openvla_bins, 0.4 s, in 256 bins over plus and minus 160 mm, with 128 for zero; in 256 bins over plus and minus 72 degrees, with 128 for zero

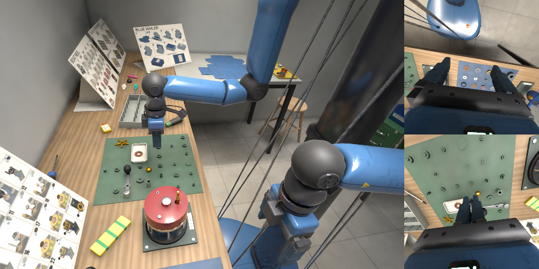R -162 28 788, -9 78 62, 17 62 -76, 9. L 160 221 480, -9 79 61, 21 61 -76, 94. Base. Camera 645, 9 -79 -61

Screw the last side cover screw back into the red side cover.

141 153 62 132 98 105 0 128 128 128 128 128 128 255 128 128 128
